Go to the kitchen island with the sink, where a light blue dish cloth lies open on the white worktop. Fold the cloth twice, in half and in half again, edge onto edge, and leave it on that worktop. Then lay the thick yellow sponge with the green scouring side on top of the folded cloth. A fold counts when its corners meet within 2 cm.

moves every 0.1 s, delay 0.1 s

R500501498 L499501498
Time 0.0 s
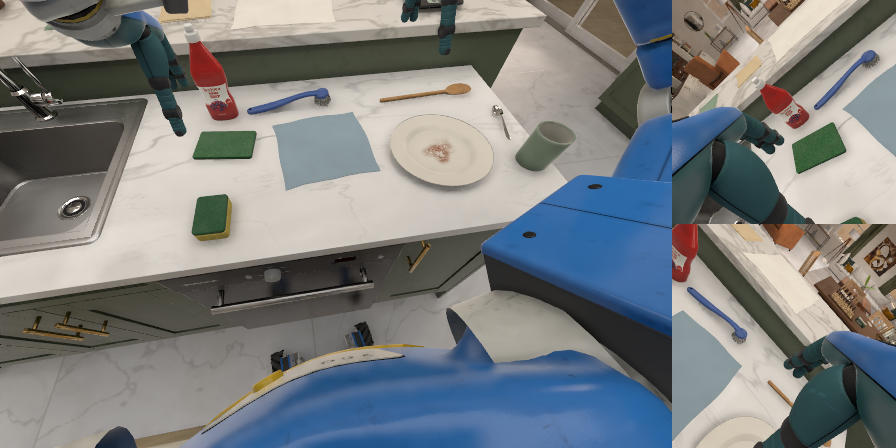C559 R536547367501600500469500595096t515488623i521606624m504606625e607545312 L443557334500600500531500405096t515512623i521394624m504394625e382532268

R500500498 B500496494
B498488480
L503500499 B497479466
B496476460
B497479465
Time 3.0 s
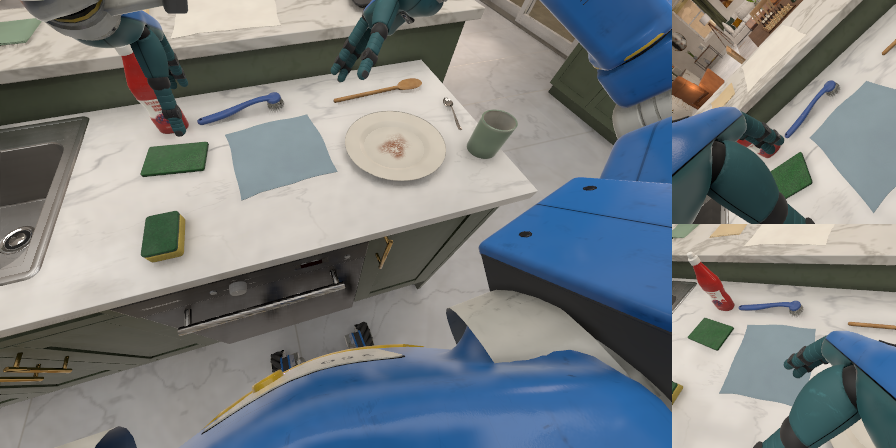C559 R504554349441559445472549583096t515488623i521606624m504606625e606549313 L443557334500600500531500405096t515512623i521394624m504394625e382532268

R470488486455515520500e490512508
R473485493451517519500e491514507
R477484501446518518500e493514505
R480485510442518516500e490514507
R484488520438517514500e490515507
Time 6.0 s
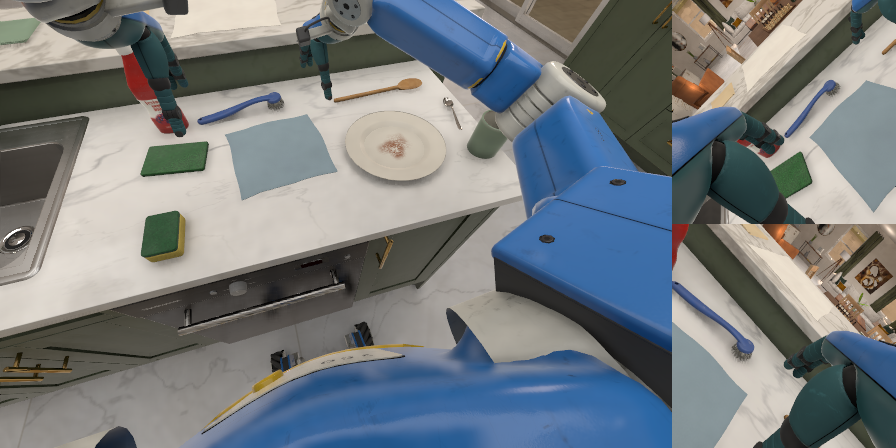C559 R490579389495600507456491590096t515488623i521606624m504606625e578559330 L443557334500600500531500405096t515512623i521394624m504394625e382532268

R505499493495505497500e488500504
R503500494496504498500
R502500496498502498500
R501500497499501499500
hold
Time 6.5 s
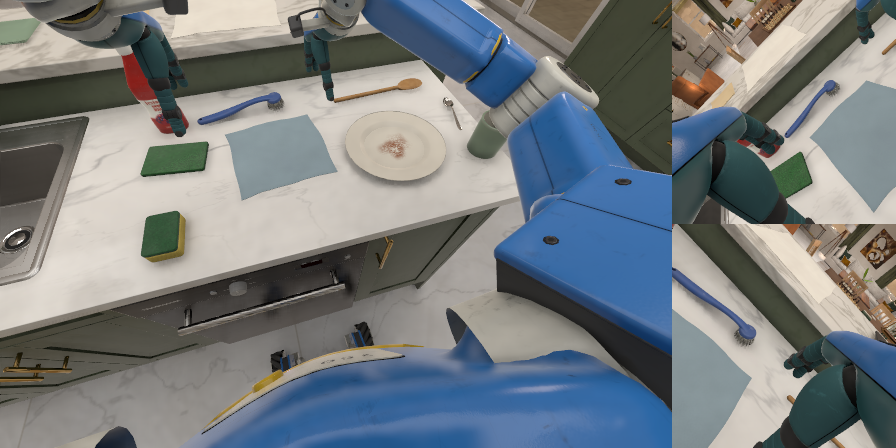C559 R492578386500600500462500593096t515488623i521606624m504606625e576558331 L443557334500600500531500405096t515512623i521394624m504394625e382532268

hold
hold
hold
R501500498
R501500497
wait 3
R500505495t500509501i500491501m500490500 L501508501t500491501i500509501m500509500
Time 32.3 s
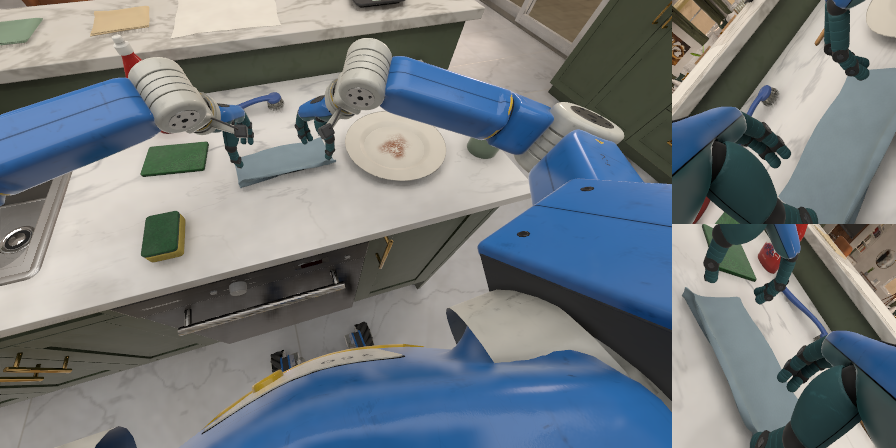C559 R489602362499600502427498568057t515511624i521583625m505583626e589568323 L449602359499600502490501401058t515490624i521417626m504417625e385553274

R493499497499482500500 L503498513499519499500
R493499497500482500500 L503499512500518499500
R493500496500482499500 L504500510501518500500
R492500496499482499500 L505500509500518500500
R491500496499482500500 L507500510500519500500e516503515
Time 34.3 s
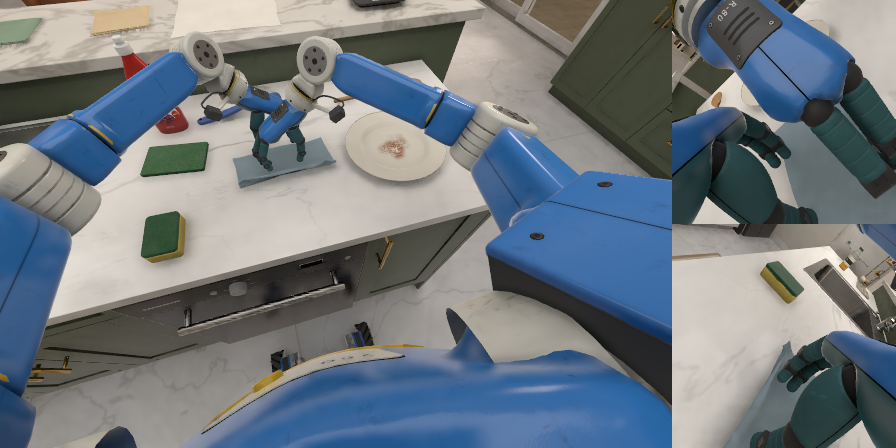C559 R470610357500600500406500467057t515511624i521583625m505583626e565573330 L465610375500600500406500466058t515490624i521417626m504417625e410562292

L500500497
R500502499500500499500 L500502497
R500504499 L499504497
R500507499 L500507497
R501510498 L500510497
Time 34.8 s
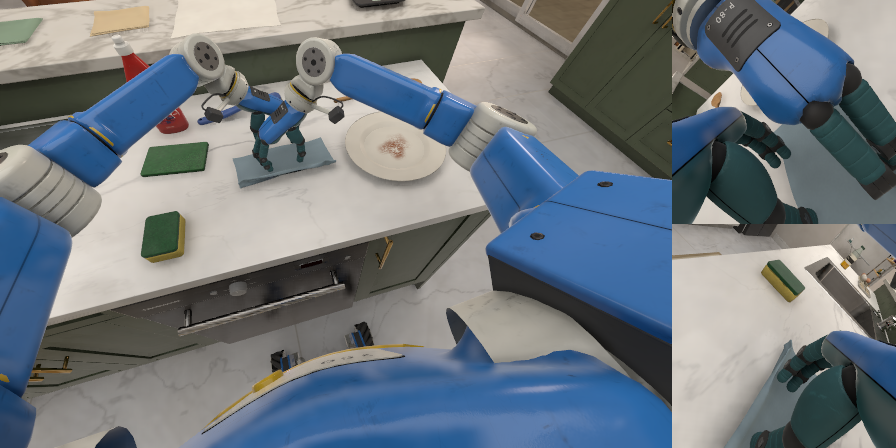C559 R470610357500600500406500467057t515511624i521583625m505583626e565573330 L464610375500600500406500466058t515490624i521417626m504417625e410562291

R501511497 L500511497
R501509496 L500509497
R501507496 L500506498
R501505497 L500504498
R500504498 L500504497
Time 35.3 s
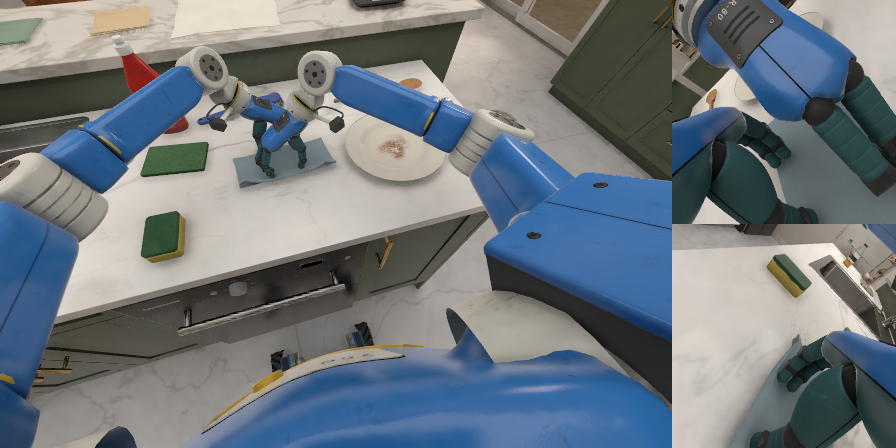C559 R471615357500600500406500467057t515511624i521583625m505583626e565575329 L465615375500600500406500466058t515490624i521417626m504417625e411565291

R500504499500499500500 L500504497
R500505499 L499504498
Rm499501500 L499505498
hold
hold
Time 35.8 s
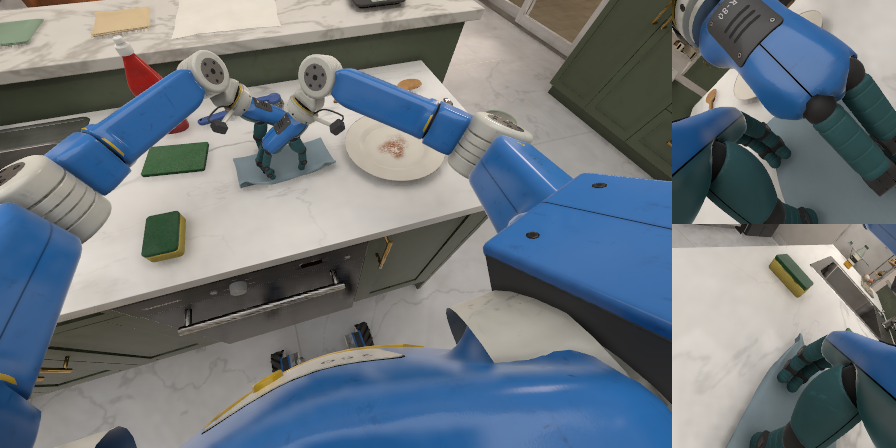C559 R471616357500600500406500466057t515511624i521583625m504582625e565576329 L464616375501600501406501466058t515490624i521417626m504417625e411566292

hold
R501505499 Lt500499501
Ri500500501 L499505498
Rm500502501
R500505499499500500500 Li501500499
Ri501499500 Lt501500500m500499501
R500505499
hold
Ri501500500 Li499500501
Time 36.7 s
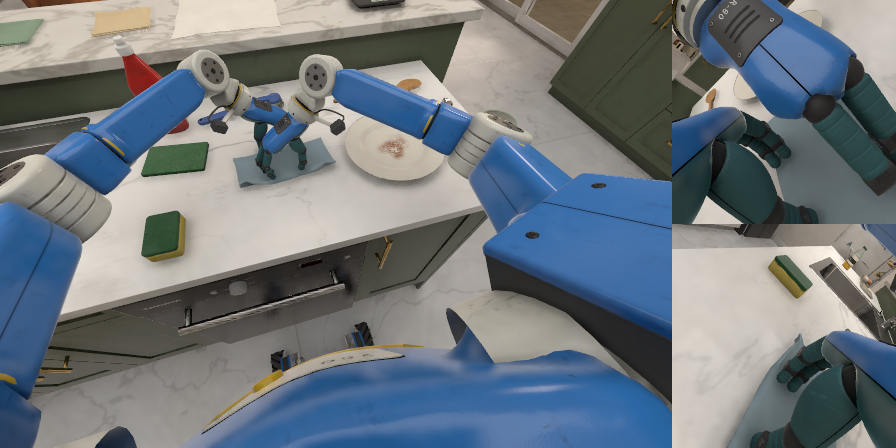C559 R471616357499600500406499466057t515511624i521582626m504583625e565577329 L464616376500600501406501466057t515489625i522417625m504417625e411566292

Rt501510500i500490500m500490500 Lt500490500i499506501m500510500
Rt501514499i500492499m500496499
Rt502528495i499483497m500491498 Li500505500m500505500
Rt503537489i499477494m500487497 Lt500496500i500506500m500504500
Rt503530489i499479494m500487497 Lt501495499i500504499
Rt502515495i500487497m500490499 Lt502481496i500513498m500508499
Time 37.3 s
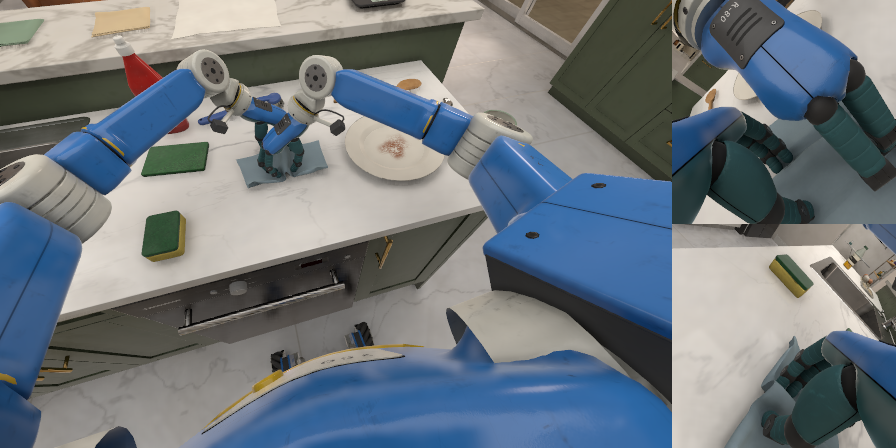C559 R471617357499600500406499466015t516537620i520564623m504571623e565577329 L464616376500600501406500466043t515482625i521424626m504425625e411565292

R501503499t500502501i500495500 L500505498t503468490i500520495m500511497
Rt500496503i500498501m500499502 Lt502474492m500510497
R500504499t499495503i500499501m500500502 Lt500490497i500508498m500506499
R500505499t499494503i500500501 L499503498t499504503i500500501m500502502
R501505499t499495503i501501502 Lt499507504i500499502
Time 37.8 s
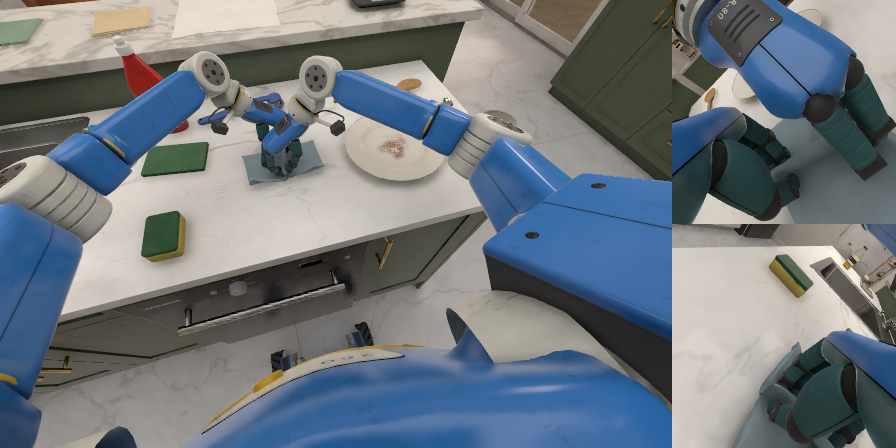C559 R471617357499600499406499466003t516542620i520558623m504562623e565577329 L464617375500600501406500466002t517456618i521441622m504438622e411566292

Rt500495502i501502501 L500504498t499507503
Rt500495502 L499505498t499505502m500501501
Ri500503501m500500501 L499506498t499504501i500498501
R501505499 Lt500504501i500497501m500500501
Rt500495501
Rt500495501i500503501m500501501 Lt499504501i500496501
Lt499504502
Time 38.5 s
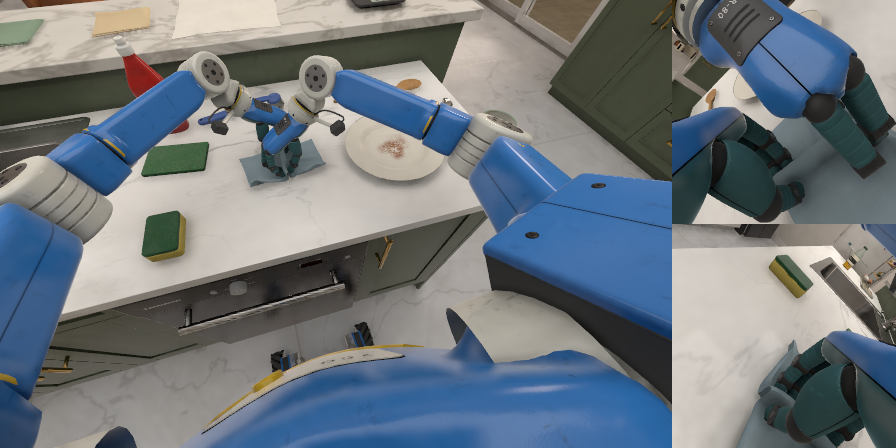C559 R470616357499600500406499466008t516537623i521559624m504561624e565577329 L464616376501600501406501466008t516464622i521441624m504440624e411566292

Lt499504502
L499506498i500497501m500499501
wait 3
Lm500499501
Rt500496501 L499501499t500505501
L499499499499500501500t500507501i500496501m500496501
L498498499499501501500t500508501i500494501m500492501
L498496498t500507501i500493501m500491501
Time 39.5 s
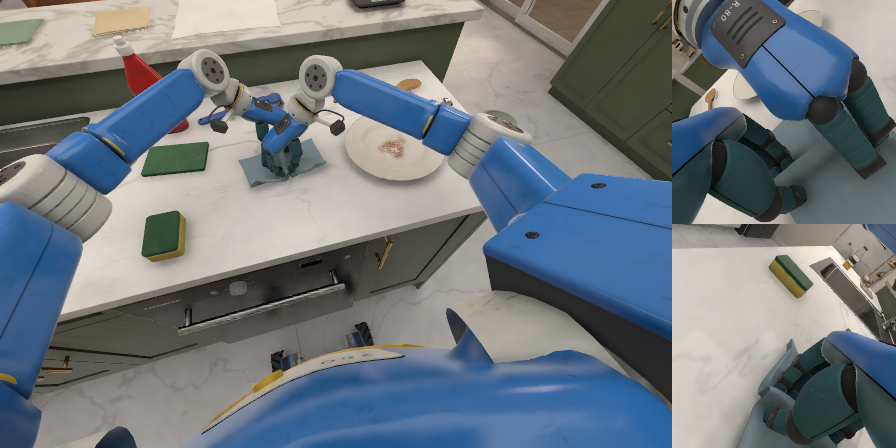C559 R470616357499600500406499466010t516535623i521559624m504561624e565577329 L464616375500600500406500466015t516469624i521437625m504439625e411565292

L497496497m500494500
L495498497
L496500497t500501500
hold
hold
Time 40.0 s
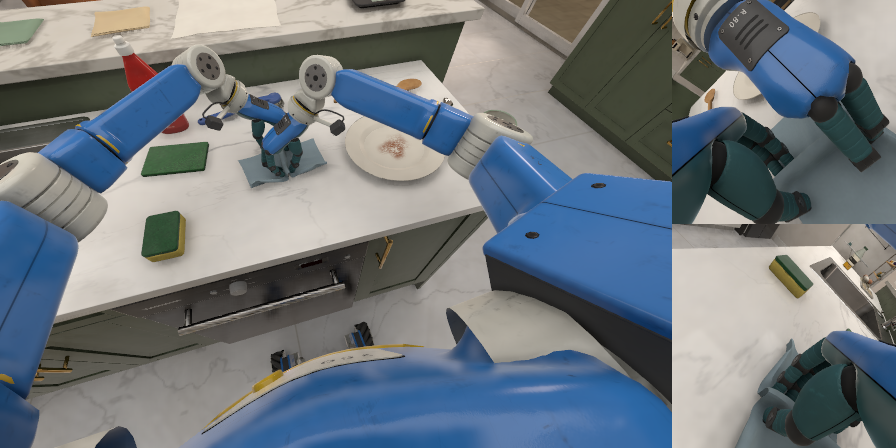C559 R471616357499600500406499466010t516535623i521560624m504561624e565577329 L463614375499600500406499467030t515475625i521431626m504431625e410565292

L499501499
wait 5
L500501499
hold
hold
hold
L500502499500499500500
L500504498500499499500
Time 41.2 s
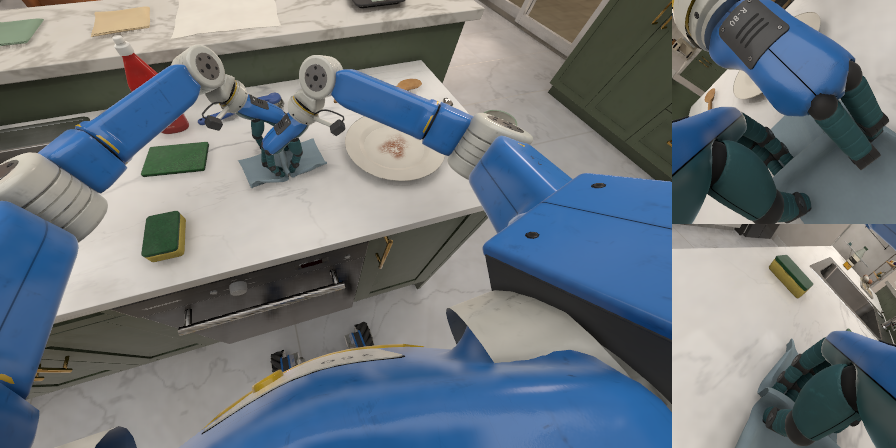C559 R471616357499600500406499466010t516535623i521560624m504561624e565577329 L462615375499600500406499467030t515475625i521431626m504431625e410565292

L500506498
L500506498
L500506499
L500506498
hold
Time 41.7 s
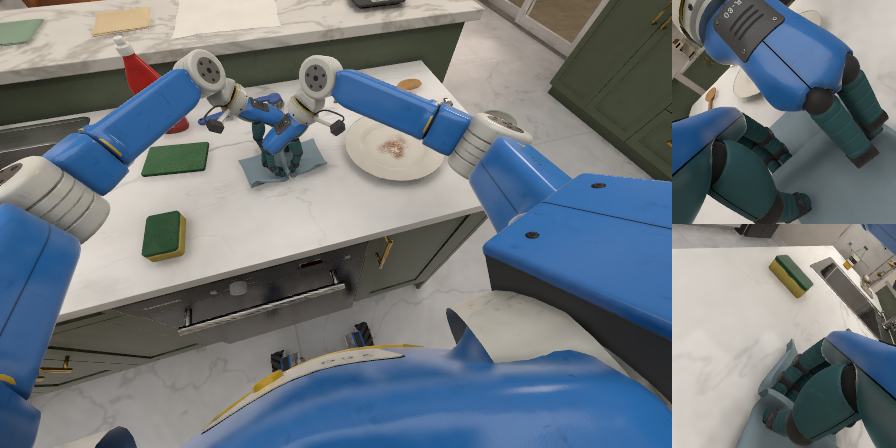C559 R471616357499600500406499466010t516535623i521560624m504561624e565577329 L463616375500600500406500466030t516476625i521431626m504431625e411566292

hold
Li501500500m500499501
L499506499500500500500t500501499i501500499
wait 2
Li500499500
Lt500498500i499500500m500501500
Lt500491498i499505499m500503499
Lt501484497i499510498m500505499
Lt501484496i500510498m500505499
Lt501492498i500505499
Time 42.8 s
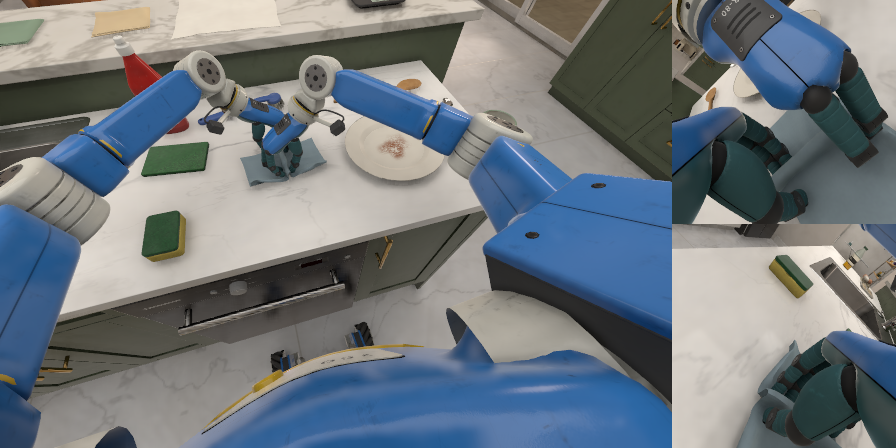C559 R470616357499600500406499466010t516535623i521560624m504561624e565577329 L463616375501600500406501466019t515469622i521436624m504435624e410566292

L499504498t500500501i500500501m500501501
L499504498t499505502i500498501
Lt499506503i500497502
hold
Lt500504501
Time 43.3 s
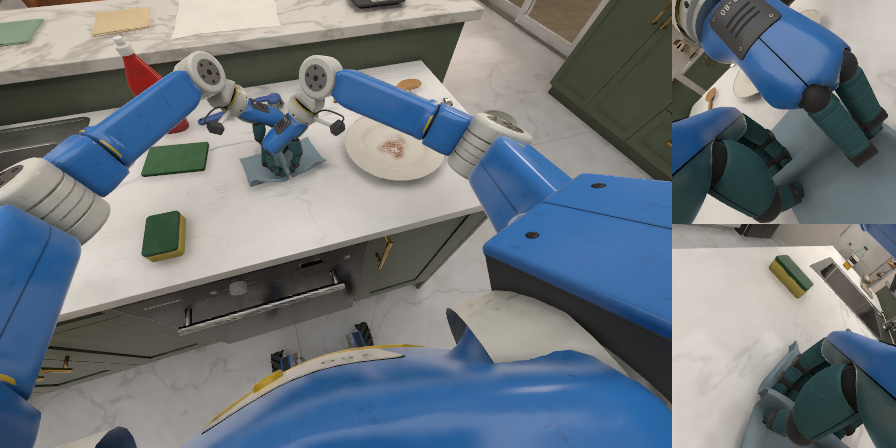C559 R471616357499600500406499466011t516535623i521560624m504561624e565577329 L463616375501600500406501466011t516464622i521440624m504438624e410566292

R500501500500500500500 Lt500504501m500500501
R500499500t500496501i500503501m500502501
R501497500t500495501i500505501m500504501
R502496500t500494501i500506501m500505501 Lt499503501
R502496500m500504500 Lm500499501
R503498501 Lt499503501
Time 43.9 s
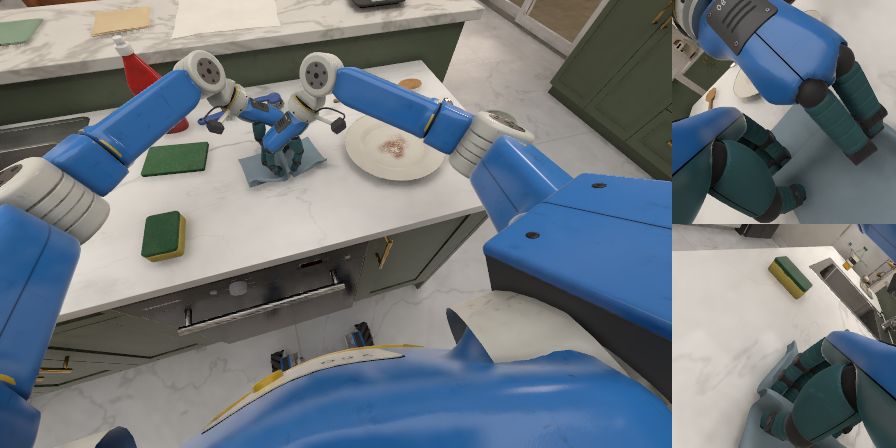C559 R471615357499600500406499466020t515530624i521565625m504565626e566576329 L463616375501600500406501466012t516466623i521439624m504439624e410566291

R504500501
Lt500503501
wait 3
R500501500
hold
R499501500
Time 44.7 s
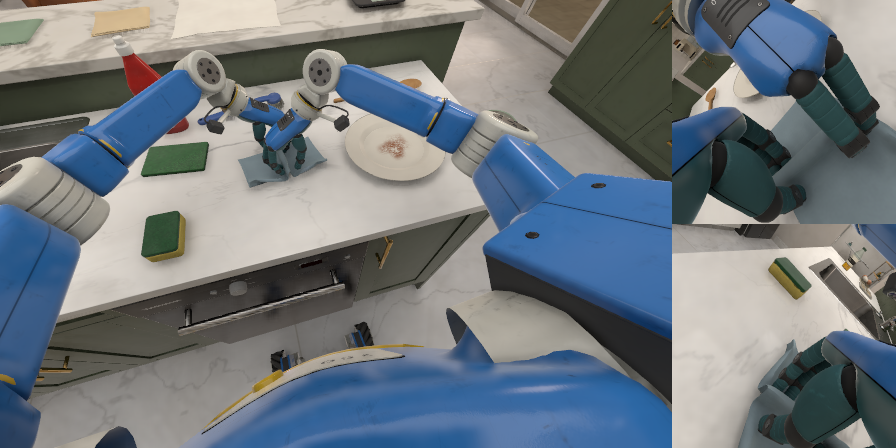C559 R472614358499600500406499466025t515527624i521567626m504567625e566576329 L463616375501600500406501466013t516467623i521439625m504439624e410566291

hold
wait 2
R500502499
R500504499
R500506500
R500507500499501501500
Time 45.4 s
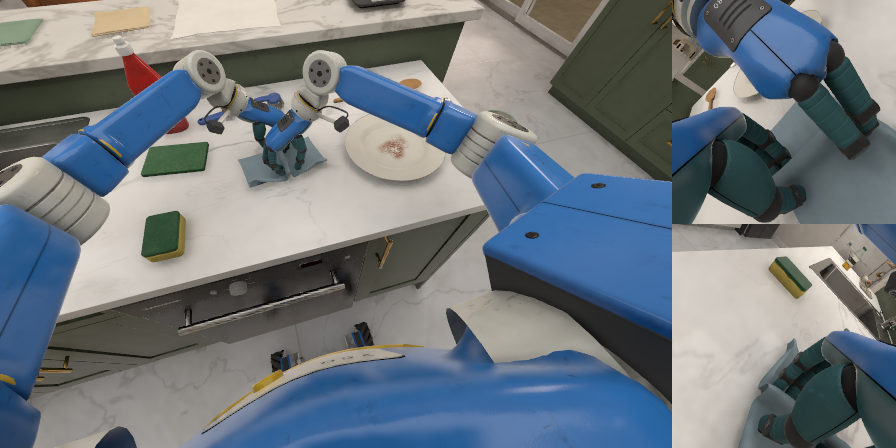C559 R472615358499600500406499466025t515527624i521567626m504567625e566576329 L463616375501600500406501466013t516467623i521439625m504439624e410566291

R500507499
R500507499500500500500
hold
Rt500499500
R500506499
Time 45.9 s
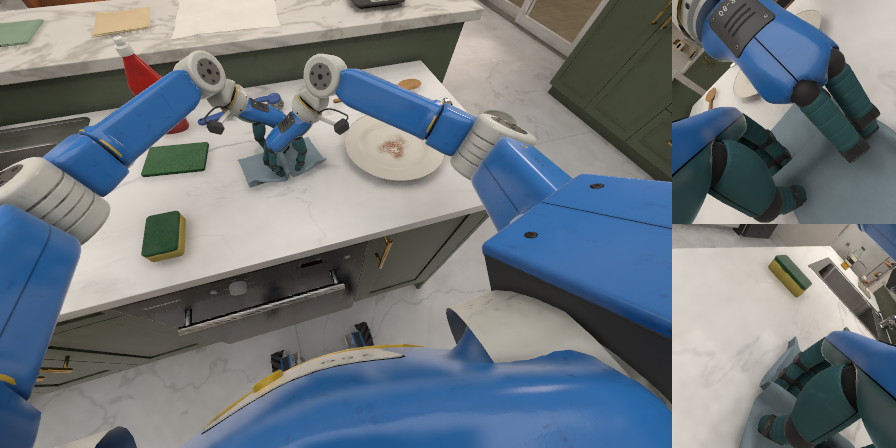C559 R472616358498600500406498466025t515527624i521567626m504567625e566577329 L463616375500600500406501466013t515467623i521439625m504439624e410566292

Ri500500499
R500505499
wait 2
Rt500504500i500497500m500495500 Lt500497499i500502499m500501500
Lt501486495i500509497m500505498
Rm500495500 Lt503474490i500516494m500509497
R500506499t500504500i500497500m500495500 Lt504473488i499517493m500509497
Rm500495500 Li499516494m500507498
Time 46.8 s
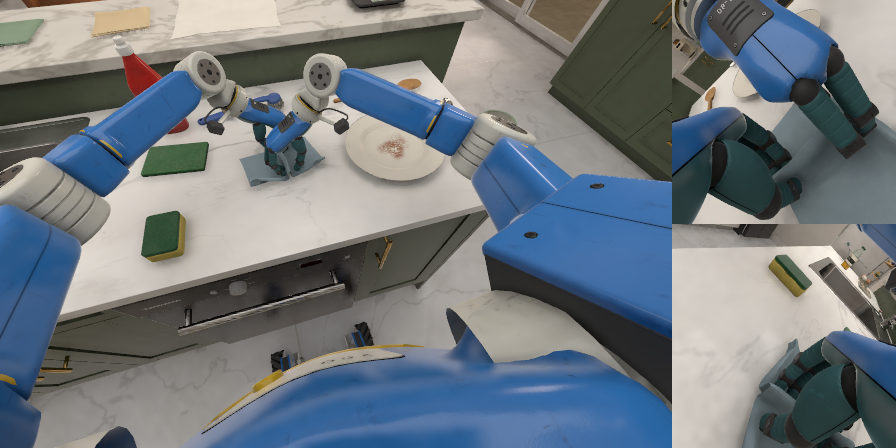C559 R472616358499600500406499466019t515529624i521564625m504562625e566577329 L463617375500600500406501466000t516459621i521444623m504443623e410566291

R500505499t500504500i500497500m500495500 Lt503476488i499517493m501507497
Ri500497501m500495500 L499505498i500518492m501508497
Rt500504501i500497501m500495500 Lt503475487i499519492
Rt500504500i500496500m500494500 Lt503474487m500509497
Rt500505500i500494500m500494500 L499505498i493516493
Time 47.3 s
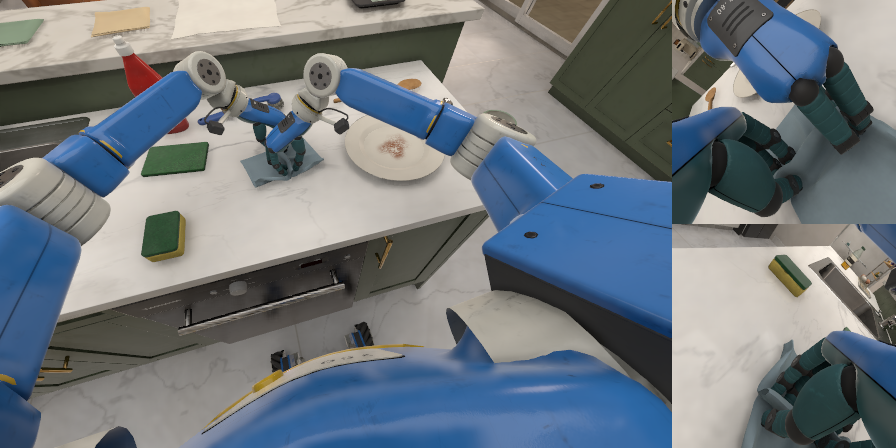C559 R472616358498600500406498466009t515533624i521560626m504556626e566577329 L463617375501600500406501466000t518458621i527446623m505446623e410566291

Rt500506500i500494500m500493500 Lt502473487m500508497
Rt500506500i500494500m500494499 Lt501473486m500508496
Rt500506500i500494499m501498499 Lt501473486i491516493m500509496
Rt500503499i500493499 Lt501472485
Rt501515495i500491497m501493497 Li491517492
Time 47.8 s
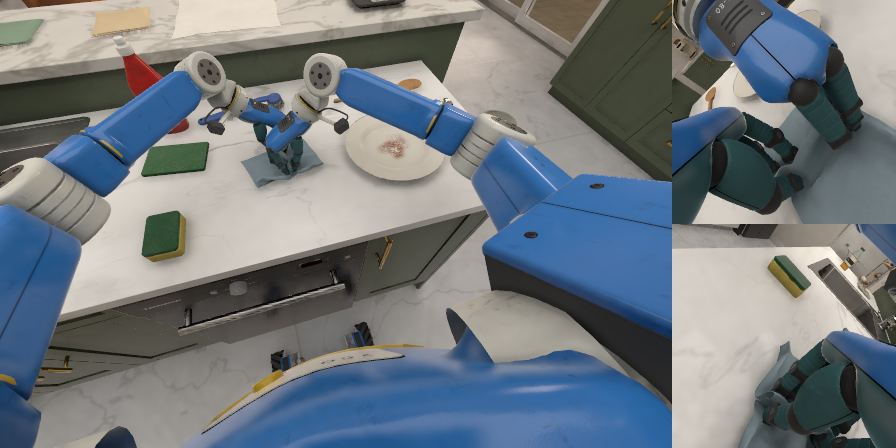C559 R472616358498600500406498466000t515537626i521553626m504551627e566577329 L463617375501600500406501466000t518457622i529447624m504448623e410566292

Rt503527488i498483492m501488494
Rt505539480i497477487m501484491 Li494520490m501508496
Rt505541479m501484491 Li499522489
Ri494480488 L498506500
Ri496478488
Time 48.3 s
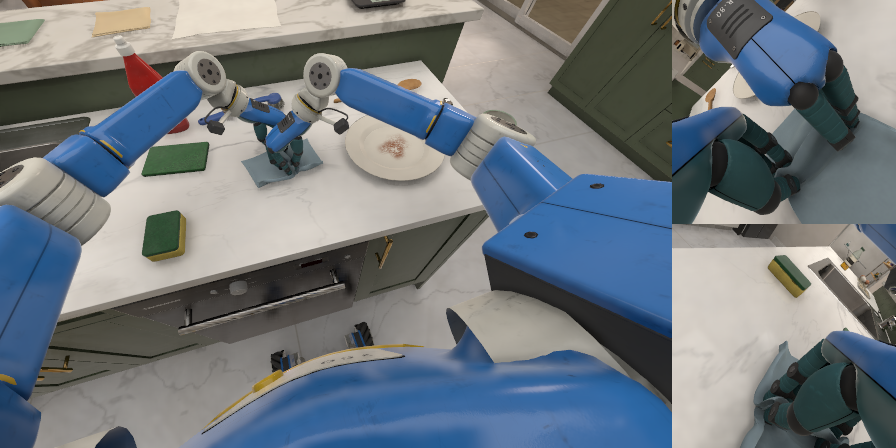C559 R472616358498600500406498466000t514537625i523549625m504550626e566577329 L463616375501600500406501466000t515457622i521444625m503449623e410566292

R501506499 L498505499
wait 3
R503498500501500496500 L501497500501500497500
R506488501502500492500 L504487501503500494500
R509476502503500488500i497476487 L510474503504500491500
R512468502504500486500 L514467503504500489500
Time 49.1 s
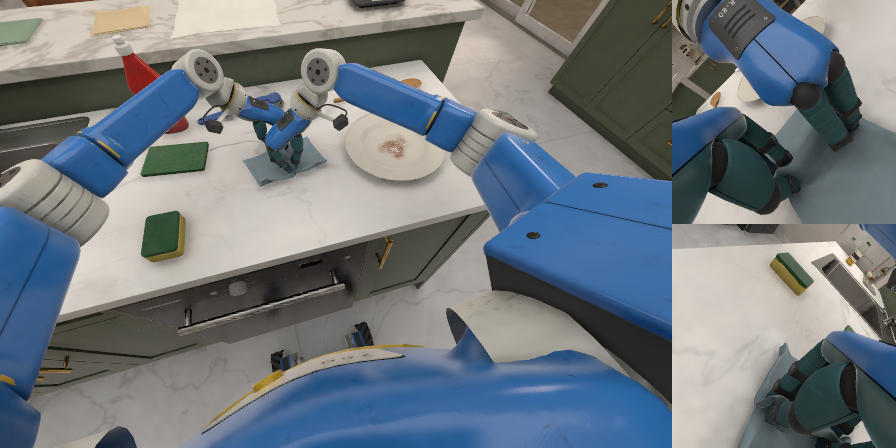C559 R473614358503600501406504466000t513538625i521551625m503550626e566574329 L464614375505600502406506466000t515457622i521444625m503449623e410566290

R514470502505500485500 L516469503505500487500
R514477502506500485500 L516477503506499486500
R514481503506500484500 L516481504506499484500
R514482504506500484500 L517482505506500484500
R516481504505500484500 L519481506506500484500
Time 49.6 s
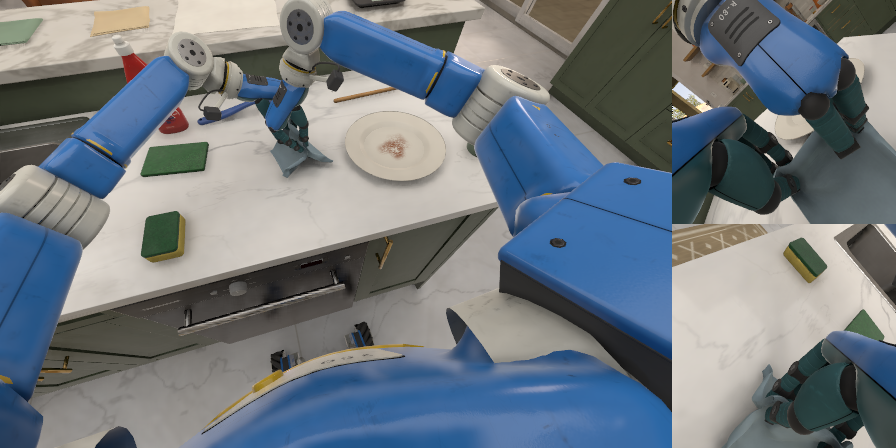C559 R481599361530595511411532468000t513538625i521550625m503550626e562560334 L473600378529595510411531467000t515457622i521444625m503448623e410569290

R518480504505500484500 L521480505506500484500
R516484503505500487500 L517484503505500487500
R511489501503500491500 L512489502504500492500
R505495500 L507494500502500496500i498523489
R501499499501500499500
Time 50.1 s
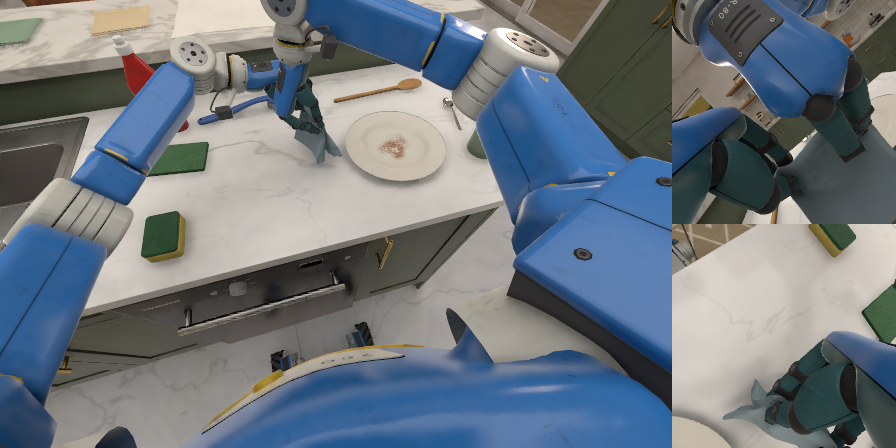C559 R490590364552583518422555471000t513538625i521550625m503550626e559550335 L483590382551584518421554471000t515456622i521444625m503448624e415574290

hold
hold
hold
hold
R501500497 Le507495504
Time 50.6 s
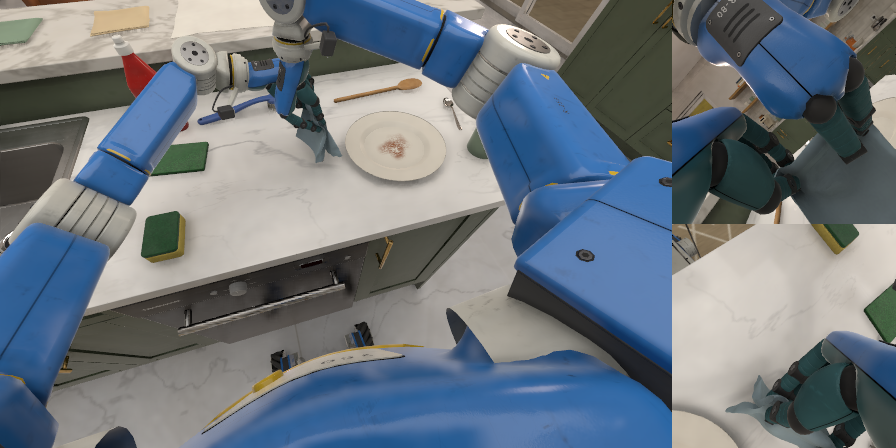C559 R491590364553583519422556472000t513538625i521550625m503550626e558550335 L484590382552583519422555472000t515456622i522444625m503448624e415575290

L499499497
hold
hold
hold
hold
